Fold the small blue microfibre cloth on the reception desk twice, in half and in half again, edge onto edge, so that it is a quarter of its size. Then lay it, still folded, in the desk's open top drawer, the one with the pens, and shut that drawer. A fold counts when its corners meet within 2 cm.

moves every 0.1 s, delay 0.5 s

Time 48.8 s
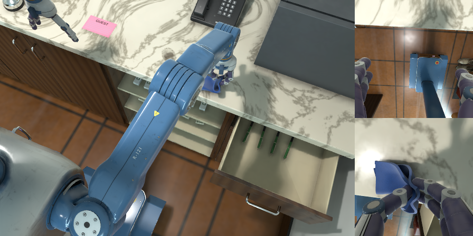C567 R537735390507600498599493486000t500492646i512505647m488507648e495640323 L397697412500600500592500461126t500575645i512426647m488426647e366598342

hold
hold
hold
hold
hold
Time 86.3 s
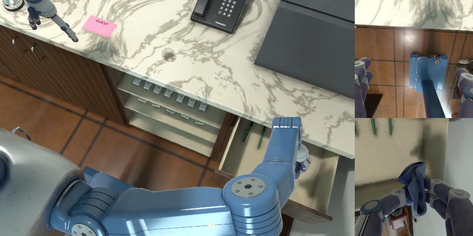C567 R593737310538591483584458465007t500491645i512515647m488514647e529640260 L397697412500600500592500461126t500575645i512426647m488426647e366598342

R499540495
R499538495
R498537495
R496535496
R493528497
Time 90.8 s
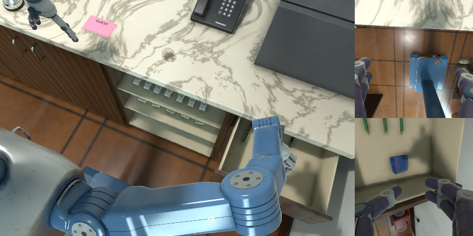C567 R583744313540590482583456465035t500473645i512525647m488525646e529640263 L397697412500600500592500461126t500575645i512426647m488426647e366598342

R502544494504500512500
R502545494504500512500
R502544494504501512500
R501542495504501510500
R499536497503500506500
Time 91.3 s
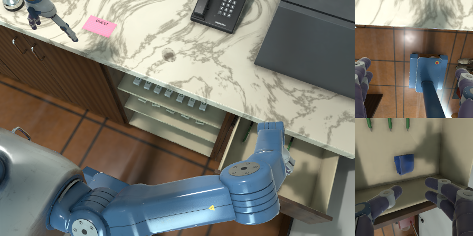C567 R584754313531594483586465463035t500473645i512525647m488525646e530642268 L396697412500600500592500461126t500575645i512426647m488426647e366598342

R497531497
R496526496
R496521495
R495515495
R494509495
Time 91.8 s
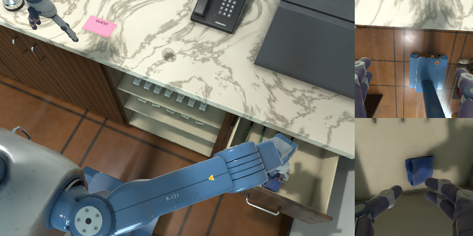C567 R586778312512599489591485461035t500473645i512525647m488525646e530659284 L397697413500600500592500461126t500575645i512426647m488426647e366598342

R494506495
R494505495
R495505495
R495504494
R496501495
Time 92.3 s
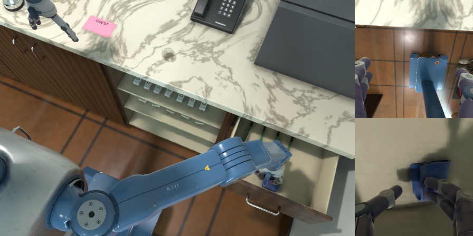C567 R585791312511599490591486462035t500473645i512525647m488525646e527673291 L397697413500600500592500461126t500575645i512426647m488426647e366598342

hold
R498497496
hold
R498496496
R498491496
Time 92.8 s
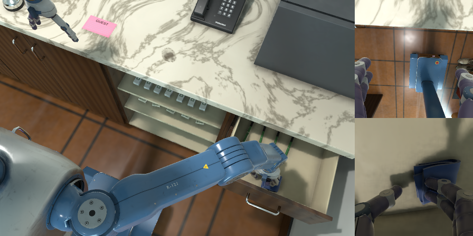C567 R583796312511599490591486462035t500473645i512525647m488525646e527676292 L397697413500600500592500461126t500575645i512426647m488426647e366598342

R497485496
R497479495501500500500
R499474494
R504469491502501500500
R507466490502501501500
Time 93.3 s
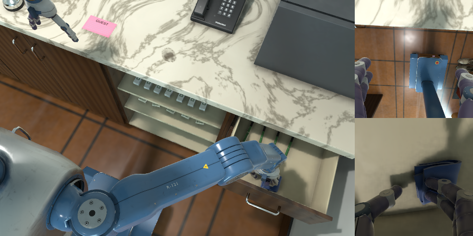C567 R583796312511599490591486462035t500473645i512525647m488525646e527676292 L396697412500600500592500461126t500575645i512426647m488426647e366598342

R507469490502500501500
R505475492501500501500
R501485493
R499492495
hold
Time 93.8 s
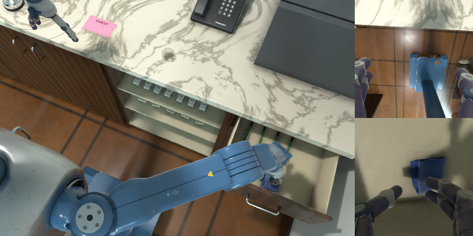C567 R583786311511599493591487461035t500473645i512525647m488525646e529666286 L396697413500600500592500461126t500575645i512426647m488426647e366598342

hold
R494495497499500496500t500504500i500495500m500496500
R489494499497500492500
R484494501496501488500t500504500i500495500m500496500
R481494503495501486500t500504500i500495500m500496500
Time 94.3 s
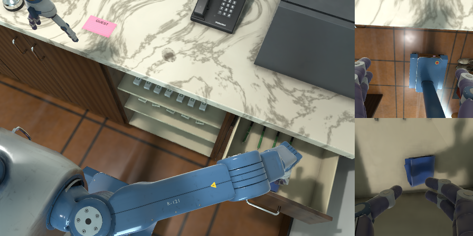C567 R586778310509599495592490461035t500473645i512525647m488525646e531660280 L397697412500600500592500461126t500575645i512426647m488426647e366598342

R480494504495500485500t500504500i500495500m500496500
R481495503496500485500t500504500i500495500m500496500
R484496502497500487500t500504500i500495500m500496500
R489496500498500490500t500504500i500495500m500496500
R493497498t500504500i500495500m500496500
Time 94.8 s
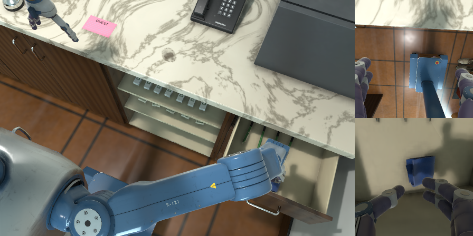C567 R582777312521597492590478461026t500477645i512520647m488521646e531656280 L397697412500600500592500461126t500575645i512426647m488426647e366598342

R496498496499500498500t500504500i500496500m500496500
Rt500504500m500496500
Rt500502500i500499500m500499500
Rt500503499i500497499m500498499
Rt500500501i500499500m500501500
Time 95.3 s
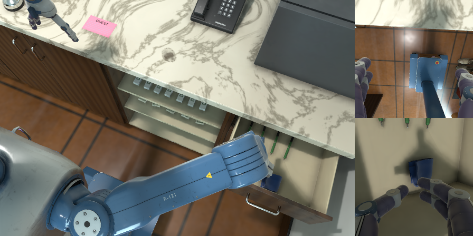C567 R576775315541590487583457464014t500484645i512513647m488515646e528651285 L396697413500600500592500461126t500575645i512426647m488426647e366598342

R498502494t500502499i500498499m500498499e494513519 L499503498e508519519
R498510494t500505498i500496498m500496499e494520519 L499511498e508526519
R498519495t500501500i500501500m500498500e494528520 L499520498e508533520
R499524496t500501500i500499500m500501500e493533522 L499526499e509537521
R499524496t500503499i500498499m500499499e493534522 L500526499e509537520
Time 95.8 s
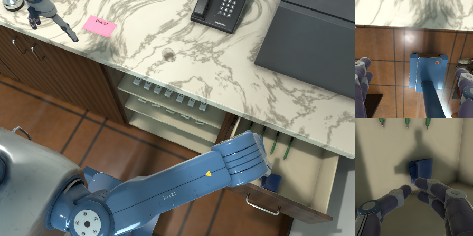C567 R576776315542590486582456464005t500488645i512509646m488511646e528651286 L397697412500600500592500461126t500575645i512426647m488426647e366598342

R498522495t500507497i500495498m500496498e494532520 L499523498e509537519
R498518495t500506498m500496499e494529517 L499519498e508535518
R498517495t500496502i500504502m500502502e494529517 L499518498e507534518
R498514495m500503502e495526515 L499516498e507534517
R498507495m500502502e495519513 Le507527515
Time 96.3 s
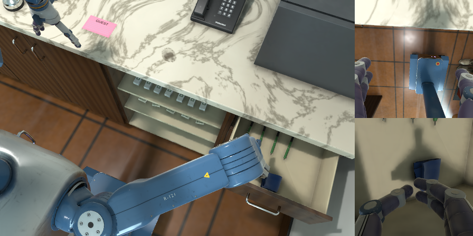C567 R576783315541590486583456464001t500490644i512508646m488510646e527659287 L396705412500600500592500461126t500575645i512426647m488426647e367605343

R498501495
L499498498
hold
hold
R500504494502500501500
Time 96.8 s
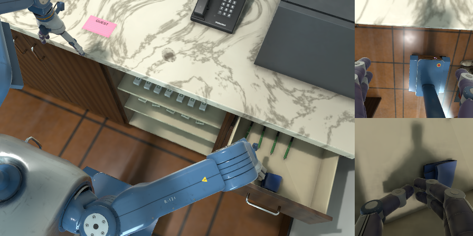C567 R576794315542590486582456464000t500492644i512508646m488509646e527670288 L396716412500600500592500461126t500575645i512426647m488426647e367617343

R503508493504500503500
R506507492
R507503492502500501500
R506500491
R508499490
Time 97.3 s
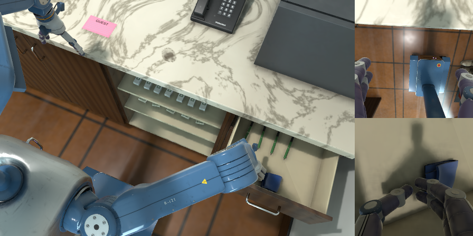C567 R576795315542590486582456464003t500490645i512509646m488510647e528671287 L396717412500600500592500461126t500575645i512426647m488426647e366618342

R513499488500500500500t500498501
R517499486
R519498485t500497502
R520498485
R520499486t500497502
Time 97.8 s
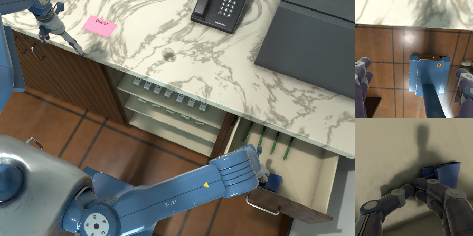C567 R580798314539592491584461462002t500491645i512509646m488510647e529674285 L396717413500600500592500461126t500575645i512426647m488426647e366618342

R520499486
R520499485
R520499485t500496502
R520499485
R519499486
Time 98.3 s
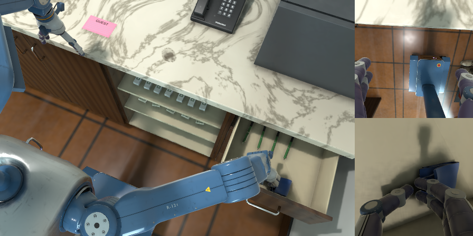C567 R590798309538592491584461462002t500491645i512509646m488509647e530677281 L396717412500600500592500461126t500575645i512426647m488426647e366618342

R517499487
R514499489t500496502
R509499490
R506499492t500495501
R505499492
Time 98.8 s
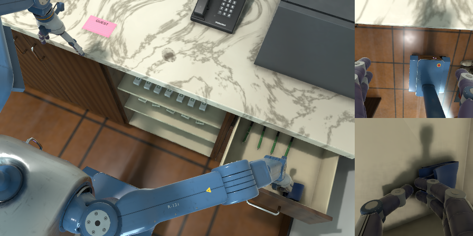C567 R602798304538592491584461462002t500490645i512509646m488509647e531682281 L396717412500600500592500461126t500575645i512426647m488426647e366618342

R504499493t500496501
R504500493
R504499494
R501499494
Rt500497502
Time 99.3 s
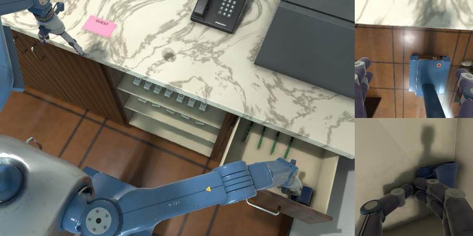C567 R609798302538592491584461462003t500490646i512509646m488509647e531687281 L396717412500600500592500461126t500575645i512426647m488426647e366618342

hold
hold
R494497496
R492495497
R491489498t500497501
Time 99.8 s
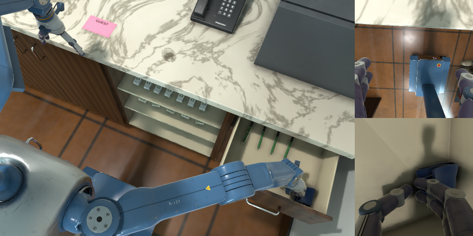C567 R612798301538592491584461463004t500489645i512509646m488509647e531691282 L396717412500600500592500461126t500575645i512426647m488426647e366618342

R490483498
R491480497t500501500
R492481497t500503499 L499499498
R494487496
hold
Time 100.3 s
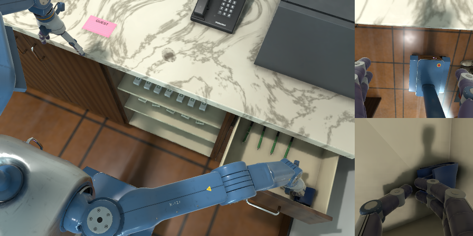C567 R612797301538592491584461463004t500488646i512509646m488509647e531689281 L397717412500600500592500461126t500575645i512426647m488426647e366618342

hold
hold
hold
hold
R490494499
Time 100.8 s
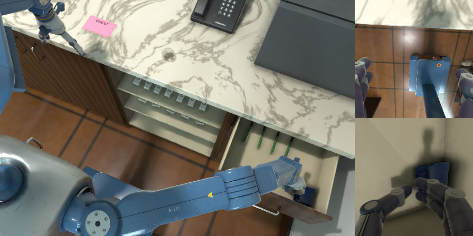C567 R610791302539592491584461462003t500489646i512509646m488509647e532682278 L396717412500600500592500461126t500575645i512426647m488426647e367618342

R483491502
R477488505
R472487507
R469486508
R470487507
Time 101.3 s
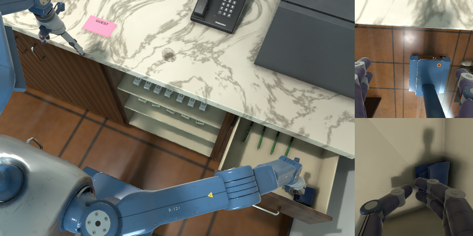C567 R610791302539592491584461462003t500489646i512509646m488509647e532682278 L396717412500600500592500461126t500575645i512426647m488426647e367618342

R475489504
R482492501
R489494498
R494496496
hold
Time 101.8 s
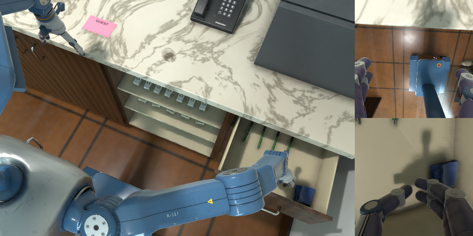C567 R598787308539592491584461462003t500489646i512509646m488509647e532674274 L396717412500600500592500461126t500575645i512426647m488426647e367618342

hold
R506500495501499499500
R515502496502498497500
R525504498504497495500
R529506499505496494500
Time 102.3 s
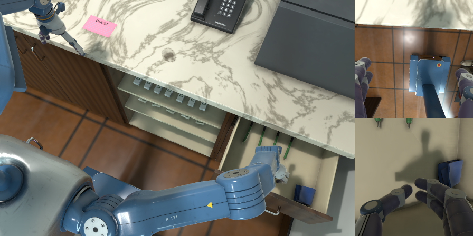C567 R593785310539592491584461462003t500489646i512509646m488509647e531670272 L396717413500600500592500461126t500575645i512426647m488426647e367618342

R531506499505495494500
R530506500505495494500
R530506499505495494500
R527507497504496494500
R521508495
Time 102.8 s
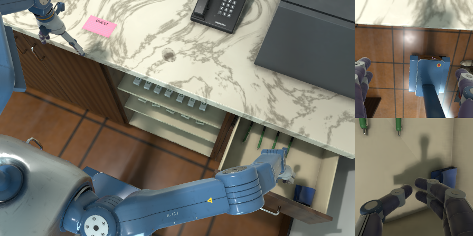C567 R602787311543590496584459464003t500489646i512509646m488509647e531673275 L396717413500600500592500461126t500575645i512426647m488426647e367618342

R512508493501499498500
R505507492
R502505489
R497501488500501499500
R493497486498502500500
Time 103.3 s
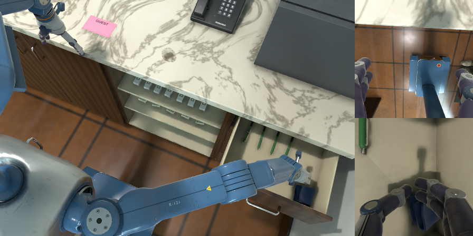C567 R619792312551586506582454467003t500489646i512509646m488509647e531687282 L396717413500600500592500461126t500575645i512426647m488426647e366618342

R491495484496503501500
R490495483494504501500
R490496483494504502500
R491496484494504502500
R491496487495504502500
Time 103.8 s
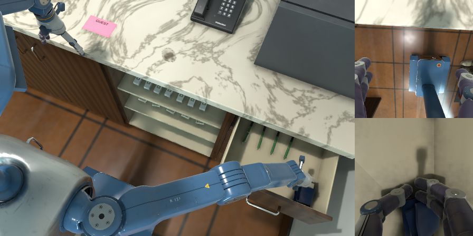C567 R623797309551586507582454467003t500489646i512509646m488509647e530697283 L397717412500600500592500461126t500575645i512426647m488426647e367618342

R490495489497504502500
R490495490498504502500
R491495490498504502500
R493495493498503501500
hold
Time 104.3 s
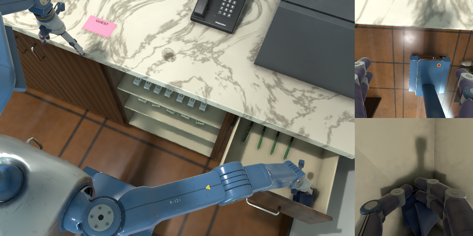C567 R620797302548588496582454466003t500489646i512509646m488509647e530695282 L397717412500600500592500461126t500575645i512426647m488426647e367618342

R495496496
hold
hold
R496495498
R497494501
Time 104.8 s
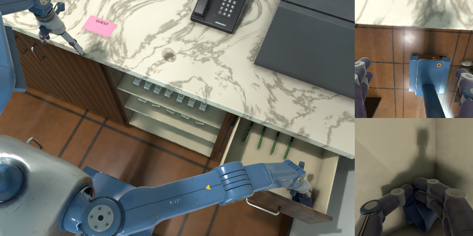C567 R618797299544589490581455463003t500489646i512509646m488509647e530694282 L396717412500600500592500461126t500575645i512426647m488426647e367618342

R497492504
R495489504
R492483503
R488478501
R481476501
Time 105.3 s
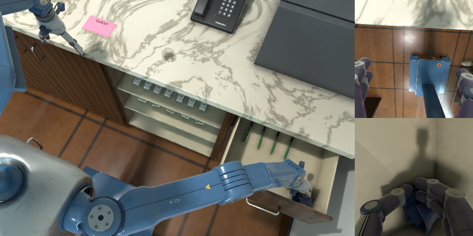C567 R618797300544589490581455463003t500489646i512509646m488509647e530694283 L396717412500600500592500461126t500575645i512426647m488426647e367618342

R475478502
R470480503
R470483502
R473485503
R479488500
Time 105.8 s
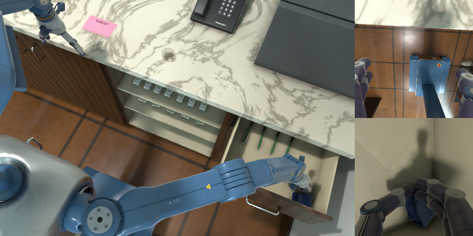C567 R617792304544589490581455463003t500489646i512509646m488509647e530689283 L397717413500600500592500461126t500575645i512426647m488426647e367618342

R486492497
hold
hold
hold
hold
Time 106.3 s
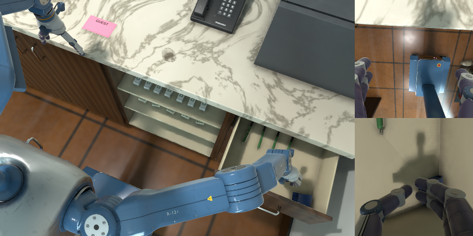C567 R605784308545589490581455463003t500489646i512509646m488509647e531674276 L396717412500600500592500461126t500575645i512426647m488426647e367618342

R500498492497496501500
R503499488494491502500
R507500485491487502500
R508500483490486503500
R509500483489485503500
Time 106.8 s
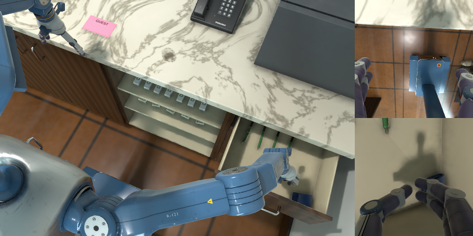C567 R603783308545589490581455463003t500489646i512509646m488509647e531672274 L397717413500600500592500461126t500575645i512426647m488426647e367618342

R509500483489484504500
R508500484489484504500
R508501483489484503500
R508501483489484503500
R509500483489484503500
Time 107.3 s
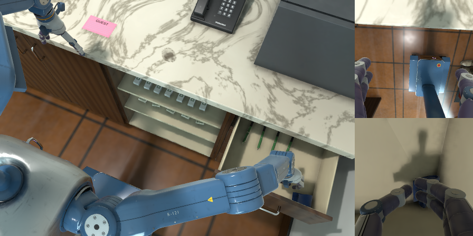C567 R607785304543589487588455485003t500489646i512509646m488509647e532675275 L397717412500600500592500461126t500575645i512426647m488426647e367618342

R507500485489484503500
R505501486490485503500
R504505487492489502500
R503509488495495500500
R501510491497499498500
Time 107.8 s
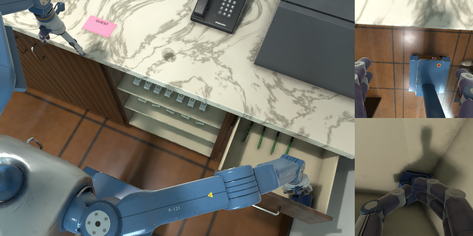C567 R614787297541589482591462519003t500489646i512509646m488509647e532681278 L396717412500600500592500461126t500575645i512426647m488426647e367618342

R498509493498500498500
R496507495498500498500
R494504497499501499500
R492500500504504500500
R490497503509507501500
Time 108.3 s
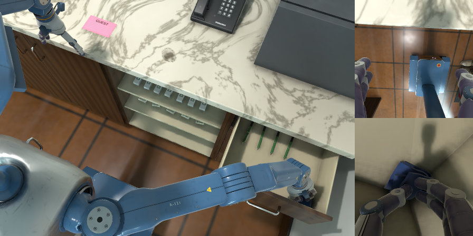C567 R618791292542588478586469540003t500489646i512509646m488509647e531690281 L396717412500600500592500461126t500575645i512426647m488426647e367618342

R489495506512510502500
R488496507514512504500t500498500
R487496508515513504500
R487496507515513504500t500497501
R487496507514514504500
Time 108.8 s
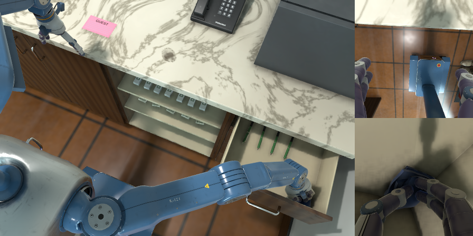C567 R618796293542588478587468537002t500491645i512510647m488509647e530696283 L396717412500600500592500461126t500575645i512426647m488426647e367618342

R486496506513515504500t500497502
R486496505510517504500t500496502
R486497505507518505500
R486497505506519505500
R486497504506519505500
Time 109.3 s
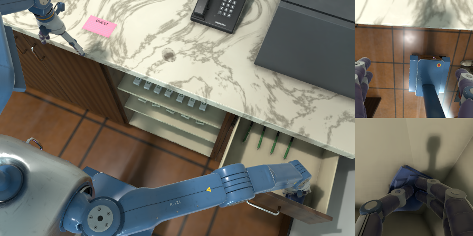C567 R614796299533594493594468510002t500491645i512510647m488509647e531692281 L396717412500600500592500461126t500575645i512426647m488426647e367618342

R488497500506519504500t500496501
R492497498506519503500
R496497494505519500500
R499498492503519497500
R502497490502520496500
